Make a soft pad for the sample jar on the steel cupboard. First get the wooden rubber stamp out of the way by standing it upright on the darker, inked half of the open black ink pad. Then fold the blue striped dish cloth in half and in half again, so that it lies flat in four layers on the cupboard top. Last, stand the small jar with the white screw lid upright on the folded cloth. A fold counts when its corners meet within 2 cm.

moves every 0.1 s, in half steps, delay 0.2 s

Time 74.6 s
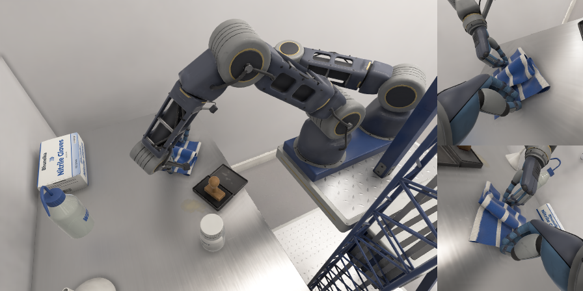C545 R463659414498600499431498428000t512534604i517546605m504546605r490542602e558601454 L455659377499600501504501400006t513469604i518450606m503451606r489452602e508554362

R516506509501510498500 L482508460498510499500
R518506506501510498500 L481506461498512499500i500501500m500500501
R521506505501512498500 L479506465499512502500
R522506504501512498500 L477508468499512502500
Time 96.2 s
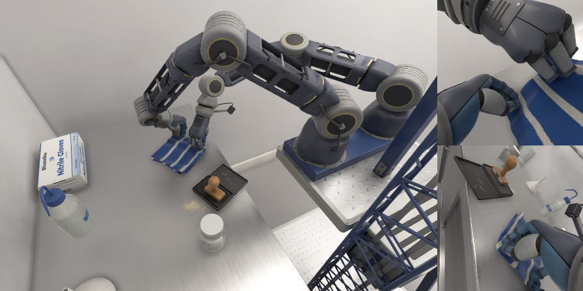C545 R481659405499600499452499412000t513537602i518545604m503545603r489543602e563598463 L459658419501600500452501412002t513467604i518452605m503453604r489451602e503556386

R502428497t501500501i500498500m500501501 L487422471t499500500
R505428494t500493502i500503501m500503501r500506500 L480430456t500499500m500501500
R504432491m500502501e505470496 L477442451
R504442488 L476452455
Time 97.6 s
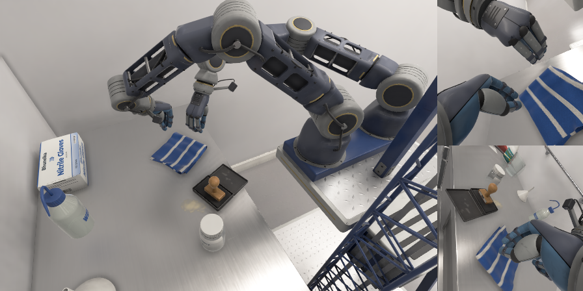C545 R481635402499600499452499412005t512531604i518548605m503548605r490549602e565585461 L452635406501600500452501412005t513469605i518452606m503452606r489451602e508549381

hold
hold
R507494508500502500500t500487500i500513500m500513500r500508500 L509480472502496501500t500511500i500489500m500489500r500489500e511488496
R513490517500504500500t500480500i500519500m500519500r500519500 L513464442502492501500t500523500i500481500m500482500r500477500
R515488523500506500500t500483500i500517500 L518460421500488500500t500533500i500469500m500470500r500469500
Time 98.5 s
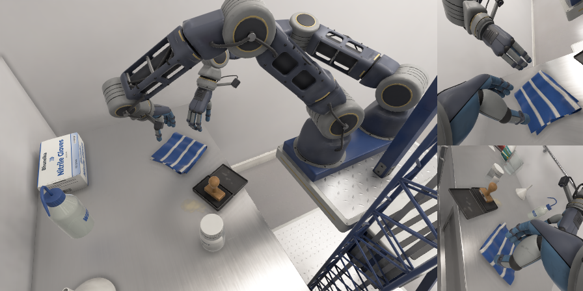C545 R485633408499600500447499415042t512512604i518567606m503567605r489567602e570582467 L456627388500600500462501408073t513505605i518418606m503420607r489417603e516542373

R522484538500514500500 L552486406500476500500
R520486537500512500500 L554490406500476500500
R518484533500512500500 L556494407498476499500
R516486532500512500500 L555494409498476499500
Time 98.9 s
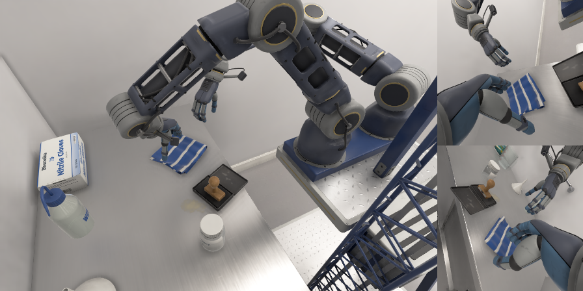C545 R488630416499600499440499420044t512511604i518567606m503568605r489568602e576578472 L464624370500600501476501403081t513509604i518412605m503412606r489412602e522538367

R516488529500512500500e524488518 L552492409500476500500
R514490528501510498500e523494517 L551494411500476500500
R514490525503508500500 L551496411500478500500
R514490525502508501500 L552500416500480500500
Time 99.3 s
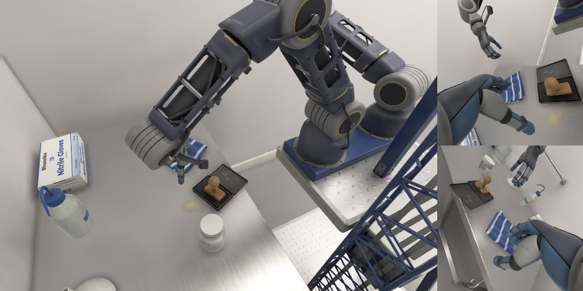C545 R492627424500600499432499426044t512511604i518567606m503568605r489568602e583574477 L477622347500600500496500400081t513510604i518412604m503412606r489412602e532534358

R515488523500506500500 L551506421500482500500
R513488522500506500500 L543510428500486500500
R512490521500504500500 L534510433498490499500
R511492518500504500500 L530512443498492499500
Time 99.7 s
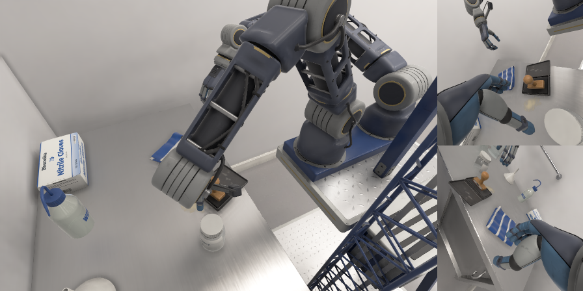C545 R495625430500600500428500430044t512511604i518567606m503568605r489568602e587571479 L488623329500600501511501401081t513510604i518412604m503412606r489412602e535535352

R509494514 L525512456500494500500
R506496509500502500500 L515506476
hold
hold
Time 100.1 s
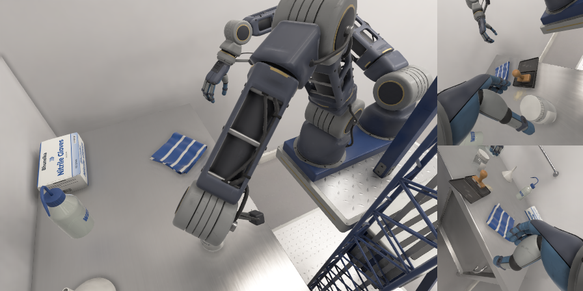C545 R496624434500600500427500432044t512511604i518567606m503568605r489568602e590570480 L493626319500600500517500401081t513510604i518412604m503412606r489412602e536537347

hold
L505528496
L508558493
L508566493
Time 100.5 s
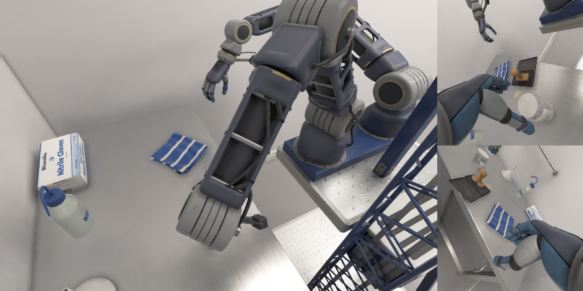C545 R496624434500600500426500432044t512511604i518567606m503568605r489568602e590570480 L494628318500600500517500401081t513510604i518412604m503412606r489412602e535538346

L505560494
L505550496
L504540498
L503522500
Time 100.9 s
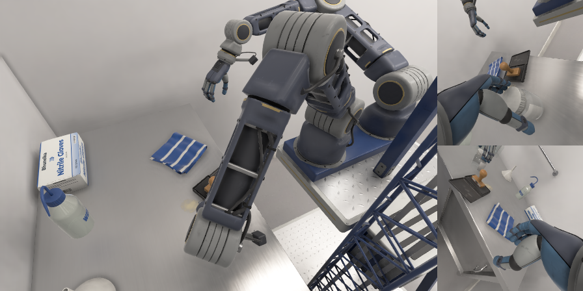C545 R496624434500600500426500432044t512511604i518567606m503568605r489568602e590570480 L494641317501600500516500401081t513510604i518412604m503412606r489412602e532542342

L501506498
hold
hold
Lt500492501i500506501m500504500r500505500
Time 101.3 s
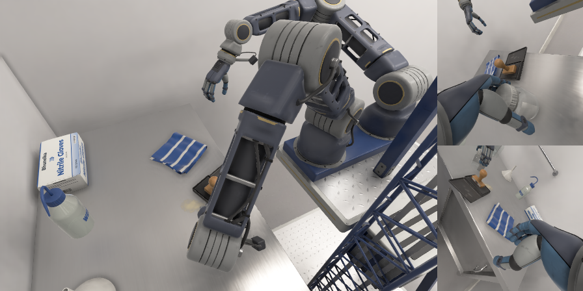C545 R496624434500600500426500432044t512511604i518567606m503568605r489568602e590570480 L494645317500600500517500401081t513510604i518412604m503412606r489412602e530545340

Li500508501
Lt500493501m500504500r500505500
Lt500495500i500505500m500504500r500505500
Li500505500m500504500r500505500
Lt500496500i500505500m500504500r500505500
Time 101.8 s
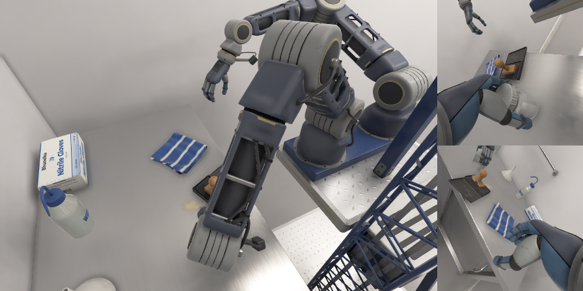C545 R496624434500600500426500432044t512511604i518567606m503568605r489568602e590570480 L494645317500600500517500401072t513502605i518419605m503415606r489417602e530545340

Lt500496500i500505500m500504500r500505500
Lt500496500i500505500m500504500r500505500
Lt500496500i500505500m500504500r500505500
Lt500496500i500505500m500505500r500505500
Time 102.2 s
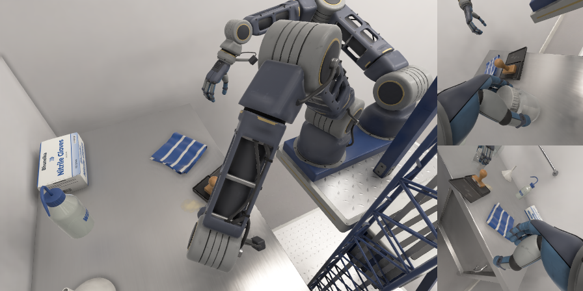C545 R496624434500600500426500432044t512511604i518567606m503568605r489568602e590570480 L494645317500600500517500401062t513497605i518425605m503420606r489423602e530545340

Lt500496500i500505500m500505500r500505500
Lt500501500i499500500m500505500r500505500
L503494500i500499500m500505500r500505500
L502476501t500494500i500503500m500501500r500503500
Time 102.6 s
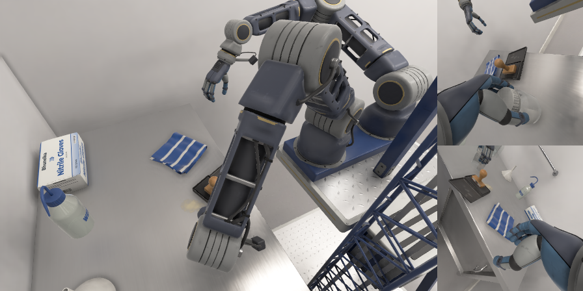C545 R496624434500600500426500432044t512511604i518567606m503568605r489568602e590570480 L494645317500600500517500401053t513494605i518430605m503426606r489430602e530545340

L495456506t501482498i500510499m500503499
L474444525t501472495i500516498m500506499r500501500
L451446546t501473494i500514497m500507498r500504499
L433464560t501473493i500517496m500511498r501505499
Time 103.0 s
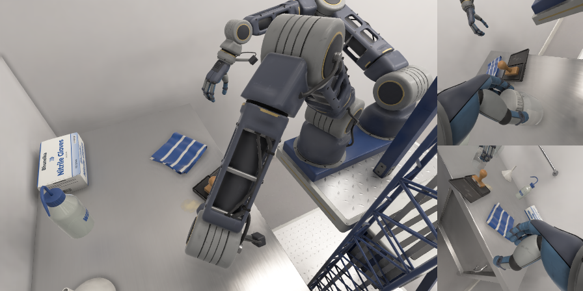C545 R496624434500600500426500432044t512511604i518567606m503568605r489568602e590570480 L494640318500600500517500401046t514490605i517433605m503429605r489432602e532542342

L424484566t501473493i499518496r501506499
L424494576i499517497
L434494586i499516497
L451494593
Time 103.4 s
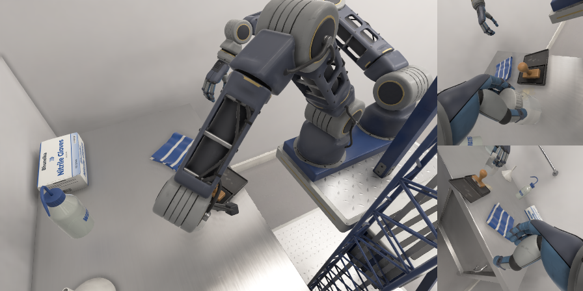C545 R496624434500600500426500432044t512511604i518567606m503568605r489568602e590570480 L478632332501600500516500401041t514487604i518436605m503431605r489432602e528540352

L464494600
L474494603
L481496603
L486496604
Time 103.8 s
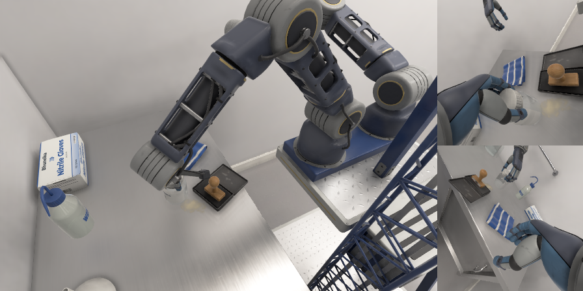C545 R496624434500600500426500432044t512511604i518567606m503568605r489568602e590570480 L468632351501600500517500401041t514487604i518436605m503431605r489433602e526538359

L487496605
L492498601e502488548
L496502596
L496504586
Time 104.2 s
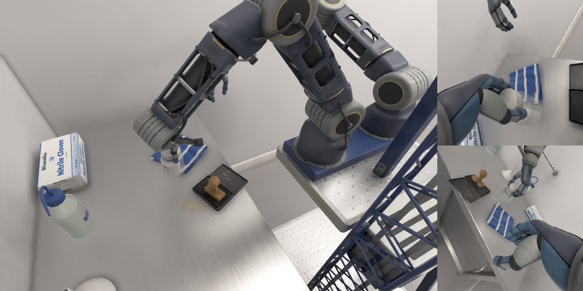C545 R496624434500600500426500432044t512511604i518567606m503568605r489568602e590570480 L464631377500600500517500401041t514487604i518436605m503431605r489433602e526535371

L497506578
L497506565
L498506550
L500504527
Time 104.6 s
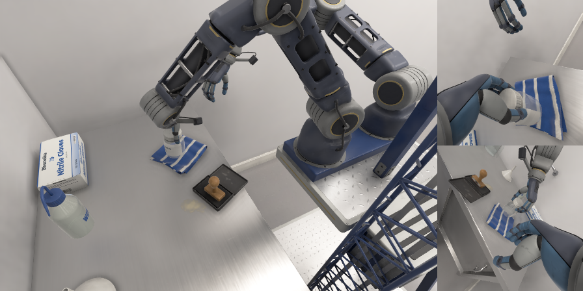C545 R496624434500600500426500432044t512511604i518567606m503568605r489568602e590570480 L462633396500600500517500401041t514487604i518436605m503431605r489433602e525534378

L502500507t499472493
L503498500
hold
L501500498
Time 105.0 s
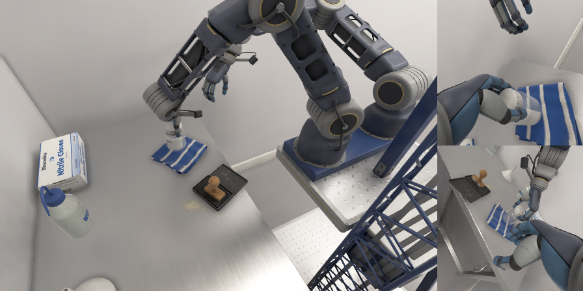C545 R496624434500600500426500432044t512511604i518567606m503568605r489568602e590570480 L462634401500600500517500401041t514487604i518436605m503431605r489433602e524534379

L503510500
L504522498
L504528498
L506528499
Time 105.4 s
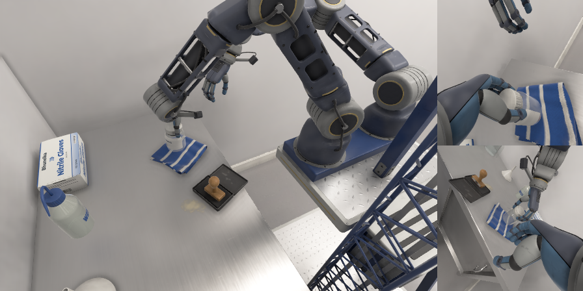C545 R496624434500600500426500432044t512511604i518567606m503568605r489568602e590570480 L462636401500600500517500401041t513487604i518437605m503431605r489432602e523535379

L504522498
L504516498
L504508498
hold
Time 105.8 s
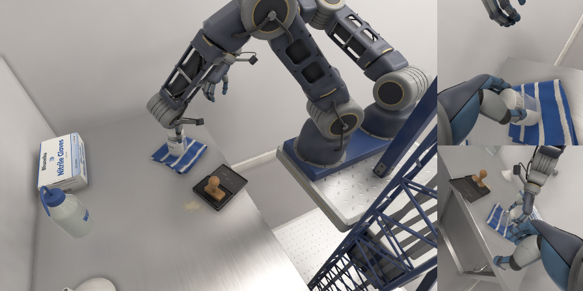C545 R496624434500600500426500432044t512511604i518567606m503568605r489568602e590570480 L462642401500600500517500401041t513487604i518437605m503431605r489432602e521537378

hold
Lt501479495i499512498m501507499r501504500
Lt500493499i500504500m500502500r500501500
Lt500501500i500499500m500499500r500499500
Lt500503500i500497500m500497500r500497500
Lt500504500i500495500m500495500r500495500
Lt500517500i500482500m500483500r500484500
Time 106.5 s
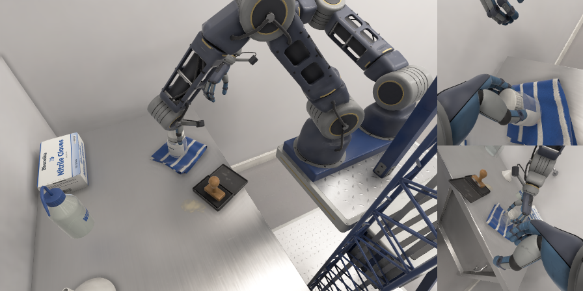C545 R496624434500600500426500432044t512511604i518567606m503568605r489568602e590570480 L463642401500600500517500401043t513489604i518436605m503430605r489432602e521537378

Lt500519499i500481500m500482500
Lt500513499m500490500r500490500
Lt500504499r500495500
hold
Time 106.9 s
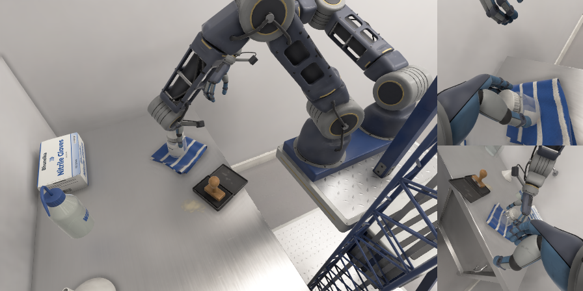C545 R496624434500600500426500432044t512511604i518567606m503568605r489568602e590570480 L463643401500600500517500401079t513506604i518416606m503413605r489417602e520538378

Lm500501500
hold
hold
L501498498
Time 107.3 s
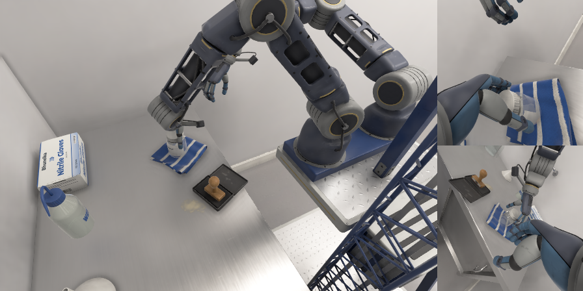C545 R496624434500600500426500432044t512511604i518567606m503568605r489568602e590570480 L463643401500600500517500401081t513508604i518414605m503414605r489413602e520538378

L501494498
L501474498
L500450497
L501430496
L499418492
L499412477
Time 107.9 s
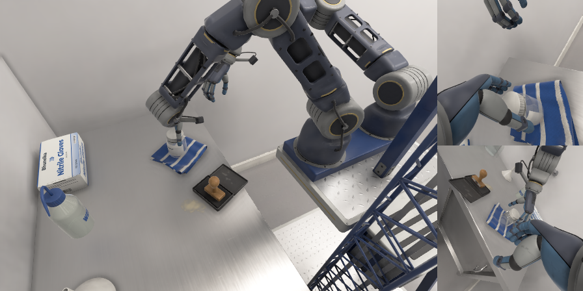C545 R496624434500600500426500432044t512511604i518567606m503568605r489568602e590570480 L462635400500600500517500401081t513508604i518414605m503414605r489413602e525534379

L500416463
L497428453
L494442448
L494454454
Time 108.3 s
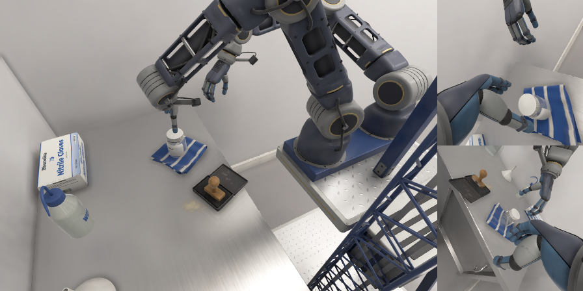C545 R496624434500600500426500432044t512511604i518567606m503568605r489568602e590570480 L462617395500600500517500401081t513508604i518414605m503414605r489413602e533529378

L497464463
L501478478
hold
hold
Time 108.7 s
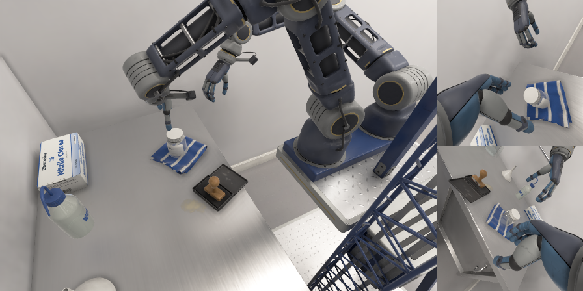C545 R496624434500600500426500432044t512511604i518567606m503568605r489568602e590570480 L460609386500600500517500401081t513508604i518414605m503414605r489413602e534528376

hold
hold
hold
hold
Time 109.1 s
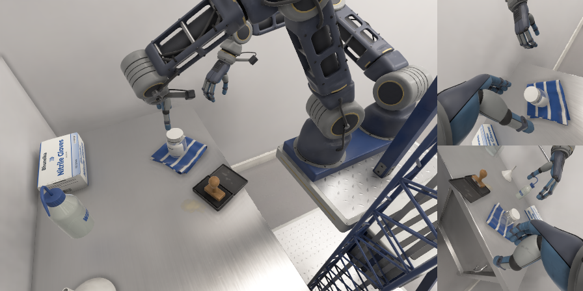C545 R496624434500600500426500432044t512511604i518567606m503568605r489568602e590570480 L461608386500600500517500401081t513508604i518414605m503414605r489413602e534528376

hold
hold
hold
hold
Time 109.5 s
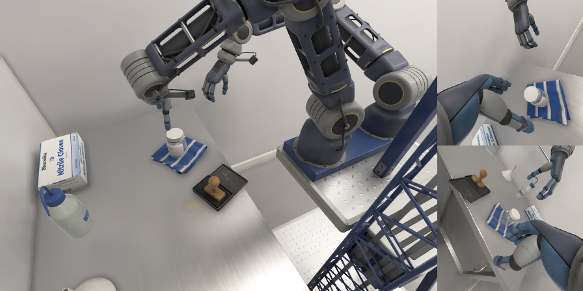C545 R496624434500600500426500432044t512511604i518567606m503568605r489568602e590570480 L461608386500600500517500401081t513508604i518414605m503414605r489413602e534528376

done
